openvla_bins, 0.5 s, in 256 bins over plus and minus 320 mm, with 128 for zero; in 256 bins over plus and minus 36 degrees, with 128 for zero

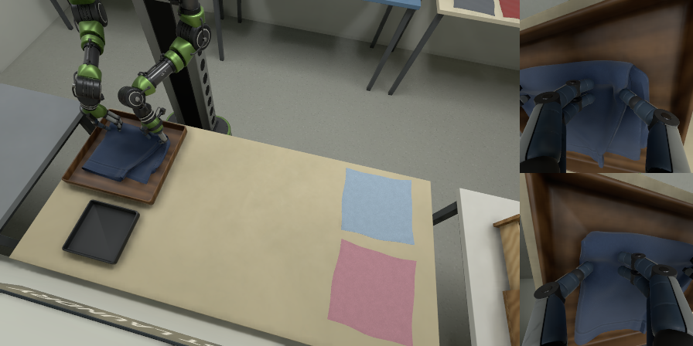R -641 -199 1180, 21 45 87, 98 -10 -19, 34, tips 0 -27 146, 12 24 147, -12 24 147. L -451 -152 1162, -24 35 90, 84 55 1, 35, tips 0 28 145, 12 -25 147, -12 -24 147. Base. Camera 1016, 3 -47 -88

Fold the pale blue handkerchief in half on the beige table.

127 122 116 126 125 115 69 128 129 128 128 128 128 128 128 128 128 123 115 128 132 141 71 128 127 128 128 129 128 128 128 128 128 128 128
